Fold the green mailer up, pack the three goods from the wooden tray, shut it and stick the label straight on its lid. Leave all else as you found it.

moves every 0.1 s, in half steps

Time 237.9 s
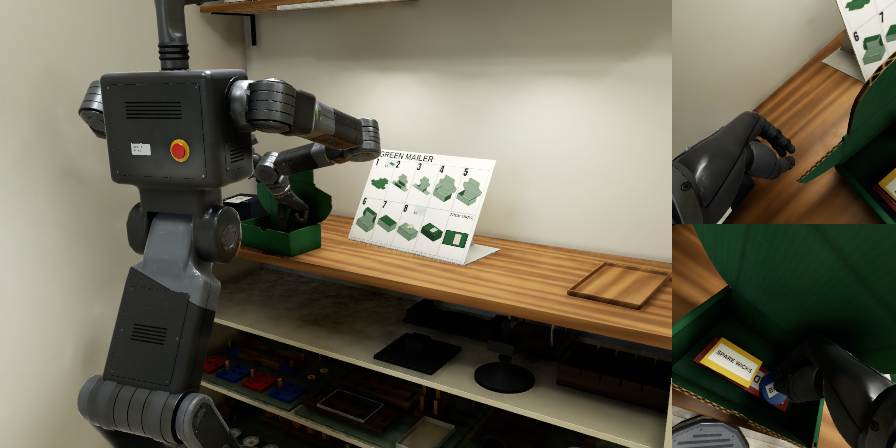C515 R462627711490599489564515575000t515538625i523546624m506549624r490540566l479540559e517553658 L442608765506598481421493439001t516463625i524448626m506446625r490459566l479461560e368574704

Rt501514495i500498499m500496498r500500497l500500498 L500498498t499494500m500505500
Rt502520492i499495498m500493497 L485498479500500496500t500496499i500502499m500501499
Rt503521492r500500497l501500497 L465498450498498492500t501491497i499505499m500503498r500500498l500500498
Rr500500497 L454498428497494488500t502484493i498508497m499507496r500500497l500500497
Rr500500497l501501498 L458496420497492484500t502482492i497509496m499508496l501500497
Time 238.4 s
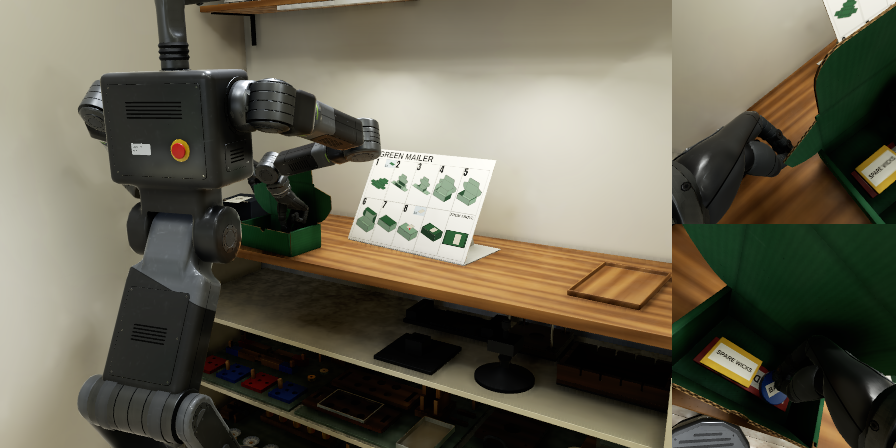C515 R462627711490599489564515575000t515540624i523545624m507547624r490540562l479540556e517553658 L436608755512597480423497437000t514456623i524451625m506449624r490460564l479461557e359580699

Rr500500497l500501498 L477500415497490478500r500500497l501499497
Rr500500497l500500498 L501502412497490474500t503485494r500500497
Rl500500498 L514508425502492470500l500500498
Rr500501497l500501498 L515514443512496467500r499500497l500500498
Rl500501498 L510520457518498469500l500500498
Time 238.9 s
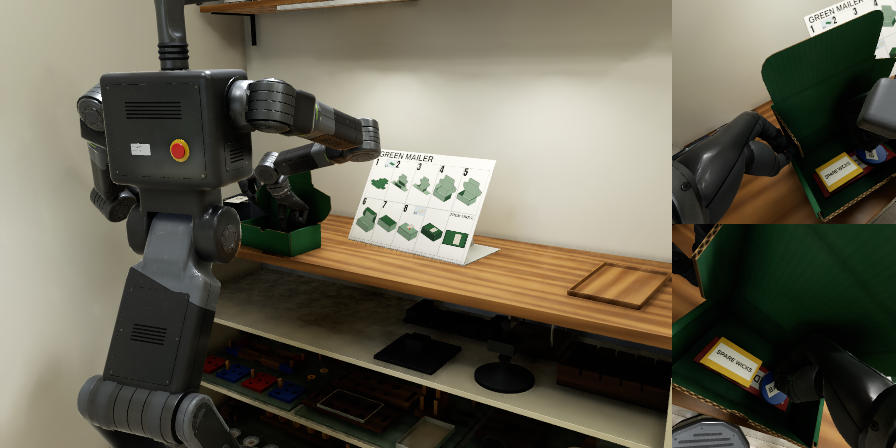C515 R462627711489599489564515575000t515540624i523545624m507547624r490541558l479541553e517553658 L437610737537592486429519432000t514456623i523451625m506449624r490460560l479460554e346593682

L510520463522498469500r500499497l500499498
Rr499501499l500501499 L517516473522498469500l500499498
L525510485522500467500r500499498
Rr500501499 L530506494522502469500r499499498l500499499
Rr500502499 L534504498524504469500l500499499
